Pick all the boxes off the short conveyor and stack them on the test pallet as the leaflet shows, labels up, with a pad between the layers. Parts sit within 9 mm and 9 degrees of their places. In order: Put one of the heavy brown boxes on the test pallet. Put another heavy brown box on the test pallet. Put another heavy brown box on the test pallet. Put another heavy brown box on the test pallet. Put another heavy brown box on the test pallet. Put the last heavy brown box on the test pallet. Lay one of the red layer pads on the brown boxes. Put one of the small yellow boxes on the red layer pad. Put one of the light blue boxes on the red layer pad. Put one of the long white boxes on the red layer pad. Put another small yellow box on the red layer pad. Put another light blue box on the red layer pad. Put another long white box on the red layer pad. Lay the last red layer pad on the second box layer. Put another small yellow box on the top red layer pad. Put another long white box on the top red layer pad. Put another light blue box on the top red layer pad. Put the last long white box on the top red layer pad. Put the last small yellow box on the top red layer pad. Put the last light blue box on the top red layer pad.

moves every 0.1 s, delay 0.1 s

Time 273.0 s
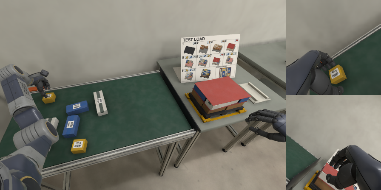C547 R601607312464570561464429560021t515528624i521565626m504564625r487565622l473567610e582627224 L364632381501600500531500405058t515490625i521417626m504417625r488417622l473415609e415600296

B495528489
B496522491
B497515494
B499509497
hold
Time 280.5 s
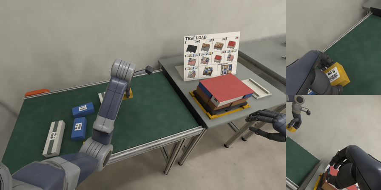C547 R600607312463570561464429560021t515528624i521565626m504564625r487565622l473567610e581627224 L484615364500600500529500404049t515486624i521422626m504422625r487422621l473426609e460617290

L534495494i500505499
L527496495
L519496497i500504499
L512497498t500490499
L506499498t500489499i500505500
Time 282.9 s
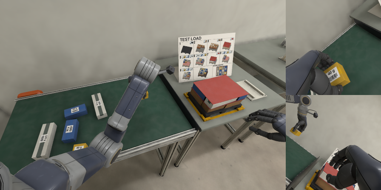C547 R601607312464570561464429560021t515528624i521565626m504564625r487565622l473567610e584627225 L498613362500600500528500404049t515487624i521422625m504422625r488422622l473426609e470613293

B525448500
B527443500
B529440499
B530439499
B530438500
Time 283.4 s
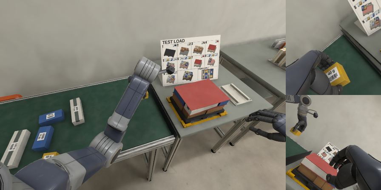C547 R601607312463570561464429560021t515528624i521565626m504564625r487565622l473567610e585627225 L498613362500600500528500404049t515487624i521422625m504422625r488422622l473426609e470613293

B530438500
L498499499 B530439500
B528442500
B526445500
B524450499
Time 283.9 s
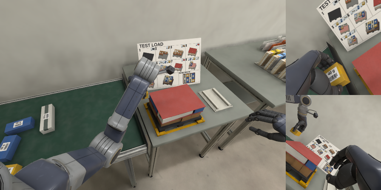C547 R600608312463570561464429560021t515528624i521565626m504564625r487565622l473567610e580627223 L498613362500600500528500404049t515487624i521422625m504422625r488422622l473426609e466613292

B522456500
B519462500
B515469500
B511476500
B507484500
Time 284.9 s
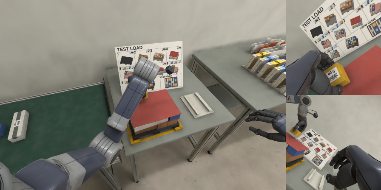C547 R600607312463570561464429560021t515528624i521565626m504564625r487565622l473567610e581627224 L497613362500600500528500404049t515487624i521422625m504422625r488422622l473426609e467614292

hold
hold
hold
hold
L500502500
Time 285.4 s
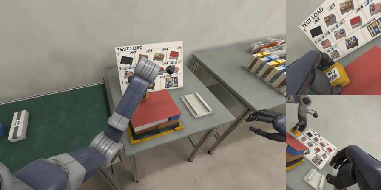C547 R600608312463570561464429560021t515528624i521565626m504564625r487565622l473567610e581627224 L498613362500600500528500404049t515487624i521422625m504422625r488422622l473426609e467613292

L502505500
L502509500
L502511500
L501509500
L500505500501499499500
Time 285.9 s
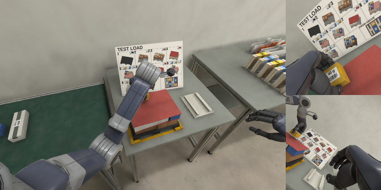C547 R600607312463570561464429560021t515528624i521565626m504564625r487565622l473567610e581627224 L499617363500600500528500404049t515487624i521422625m504422625r488422622l473426609e466615290

hold
L499499499500500500500
L498499499
Lt501490499r499501500
hold
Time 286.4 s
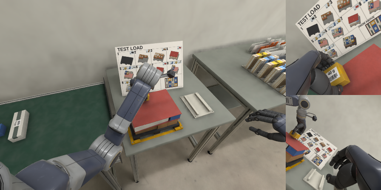C547 R600607312463570561464429560021t515528624i521565626m504564625r487565622l473567610e581627224 L499618363500600500529500404049t515487624i521422625m504422625r488422622l473426609e466615290

hold
L499502500
L499505501
L499506501
L499505501
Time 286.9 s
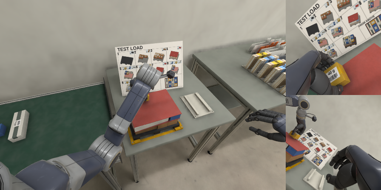C547 R600607312463570561464429560021t515528624i521565626m504564625r487565622l473567610e581627224 L499620363500600500529500404049t516487624i521422626m504422625r487422622l473426609e466616289

L499504500
L499503499
L499502499
hold
hold
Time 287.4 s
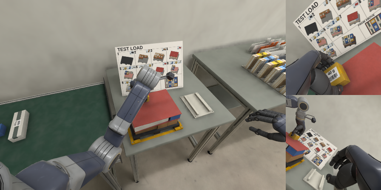C547 R600607312463570561464429560021t515528624i521565626m504564625r487565622l473567610e581627224 L499622364500600500529500404050t516487624i521422626m504422625r487422622l473426609e466616289

Lt500495500i500502500m500502500
Lt500501500i500501500m500501500r500501500
Lt500502500i500498500m500498500r500498500l500498500
Lt500503500i500497500m500497500r500497500l500497500
Lt500503500i500496500m500496500r500495500l500495500
Lt500507500i500492500m500492500r500491500l500489500
Li500491500m500491500r500491500l500486499
Lt499504500i500494500l500489499
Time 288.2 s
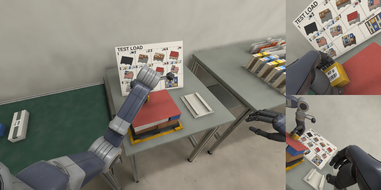C547 R600607312463570561464429560021t515528624i521565626m504564625r487565622l473567610e581627224 L499622364500600500529500404066t516494624i521413626m503414625r487413622l473414609e466616289

hold
hold
hold
hold
L499495499t500503500i500497500m501497500r501496500l500497499
L499489499
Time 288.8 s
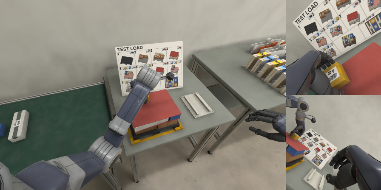C547 R600607312463570561464429560021t515528624i521565626m504564625r487565622l473567610e581627224 L499621364500600500529500404071t515496624i521410626m504410625r487410622l473408608e466616289

L499481499
L497475499500501500500m500499500
L487473498500504500500
L474477497500509500500
L463491496500513500500
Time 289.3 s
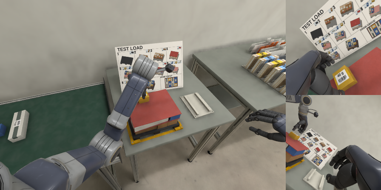C547 R600608312463570561464429560021t515528624i521565626m504564625r487565622l473567610e581627224 L496610363500600500524500403075t515499624i521408626m504408625r488407622l473406607e466613293

L457504495500516500500
L455510495500517500500
L456511495500517500500
L456511495500517500500
L456511496500517500500
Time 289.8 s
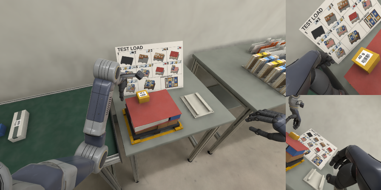C547 R601607312463570561464429560021t515528624i521565626m504564625r487565622l473567610e581627224 L471614361500600500491500400076t515499624i521408626m504408625r488407622l473406607e452620286

L456511495500517500500
L456511495500518500500
L456511495500518500500
L455511495500517500500
L454511495500517500500
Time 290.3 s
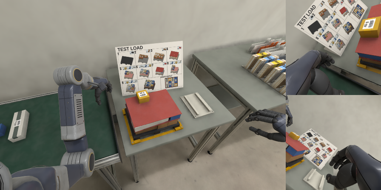C547 R601607312463570561464429560021t515528624i521565626m504564625r487565622l473567610e581627224 L450619359500600500462500408076t515499624i521408626m504408625r488407622l473406607e444623283

L455510496500517500500
L455511496500517500500
L454512495500517500500
L455512494500517500500
L456511493500517501500
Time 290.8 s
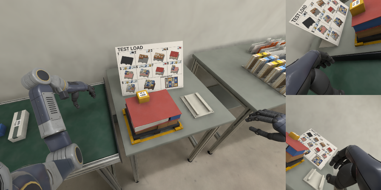C547 R601607312463570561464429560021t515528624i521565626m504564625r487565622l473567610e581627224 L425626357501600500434501425076t515499624i521408626m504408625r488407622l473406607e433620284

L457511494500518501500
L458511494500517500500
L461510495500515500500
L465509497500513501500
L472506498501511501500
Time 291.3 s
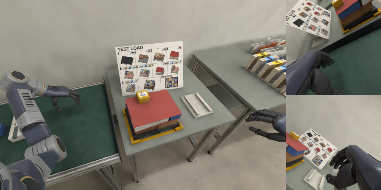C547 R601607312463570561464429560021t515528624i521565626m504564625r487565622l473567610e581627224 L401633354501600500413500450076t515499624i521408626m504408625r488407622l473406607e417610289

L480504497501509500500
L488502497500506500500
L493501498500503501500
L497500499
L499500499
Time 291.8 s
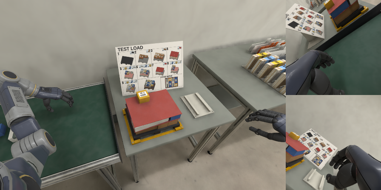C547 R601607312463570561464429560021t515528624i521565626m504564625r487565622l473567610e581627224 L394634354500600500409500459076t515499624i521408626m504408625r488407622l473406607e412606290

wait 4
L502499499
hold
hold
hold
B499503500
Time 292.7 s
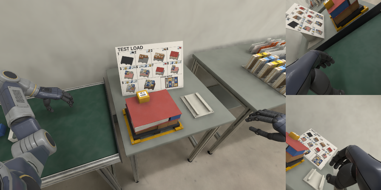C547 R601607312463570561464429560021t515528624i521565626m504564625r487565622l473567610e581627224 L395634354500600500409500459076t515499624i521408626m504408625r488407622l473406607e412606290

B495511500
L499500499 B489523500
B483535500
B479545500
B476551500
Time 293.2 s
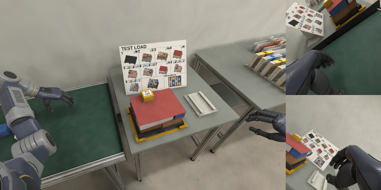C547 R600608312463570561464429560021t515528624i521565626m504564625r487565622l473567610e577627222 L394634353499600500409500459076t515499624i521408626m504408625r488407622l473406607e408606288

B474555500
B473556500
B474554500
B476550500
B480543500
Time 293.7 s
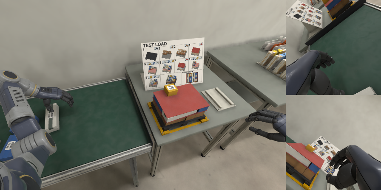C547 R601607312464570561464429560021t515528624i521565626m504564625r487565622l473567610e579627223 L395634354500600500409500459076t515499624i521408626m504408625r488407622l473406607e410606289

B484534500
B490522501
B495510500
hold
hold
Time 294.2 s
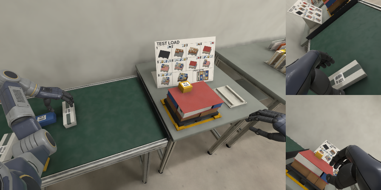C546 R602607313464570561464429560021t515528624i521565626m504564625r487565622l473567610e583627224 L396635354500600500409500459076t515499624i521408626m504408625r488407622l473406607e414606291

hold
hold
hold
hold
hold
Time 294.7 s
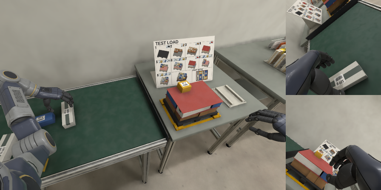C547 R601607312464570561464429560021t515528624i521565626m504564625r487565622l473567610e582627224 L395634354500600500409500459076t515499624i521408626m504408625r488407622l473406607e413606290

hold
L501503499
L501508499
L502515500
L503520501
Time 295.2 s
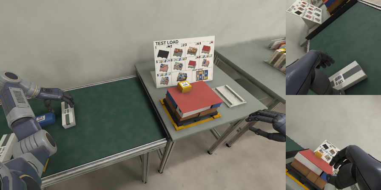C547 R601607312463570561464429560021t515528624i521565626m504564625r487565622l473567610e581627224 L395636354500600500409500459076t515499624i521408626m504408625r488407622l473406607e413607290

L503523500
L502523499
L501519499
L500514499
L500510499
